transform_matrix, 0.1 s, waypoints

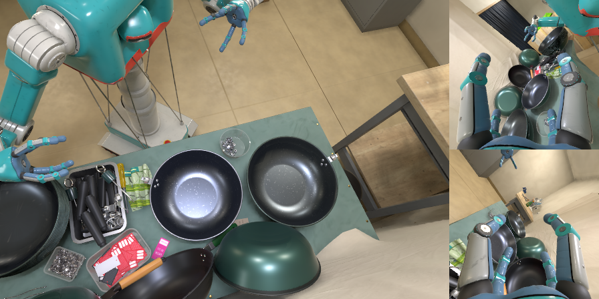R 200 -480 359, 70 71 -7, 71 -67 24, 87, tips 0 -48 127, 50 0 127, 0 53 126, -38 0 128. L 363 71 373, -10 -99 -7, -99 11 -11, 126, tips 0 73 123, 73 0 123, 0 -73 123, -73 0 123. Camera 576 -544 987, -5 39 -92, 89 43 13
right matrix: -0.124 0.705 0.698 0.200 0.217 -0.667 0.713 -0.480 0.968 0.240 -0.070 0.359; gripper: 0.087; thumb: 0.000 -0.048 0.127; index: 0.050 0.000 0.127; middle: 0.000 0.053 0.126; ring: -0.038 0.000 0.128
left matrix: -0.113 -0.988 -0.103 0.363 -0.058 0.110 -0.992 0.071 0.992 -0.106 -0.070 0.373; gripper: 0.126; thumb: 0.000 0.073 0.123; index: 0.073 0.000 0.123; middle: 0.000 -0.073 0.123; ring: -0.073 0.000 0.123

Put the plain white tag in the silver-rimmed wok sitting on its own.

right matrix: -0.125 0.705 0.699 0.199 0.218 -0.668 0.712 -0.480 0.968 0.241 -0.070 0.359; gripper: 0.072; thumb: 0.000 -0.038 0.125; index: 0.044 0.000 0.126; middle: 0.000 0.046 0.125; ring: -0.020 0.000 0.124
left matrix: -0.115 -0.988 -0.103 0.363 -0.058 0.110 -0.992 0.071 0.992 -0.108 -0.070 0.373
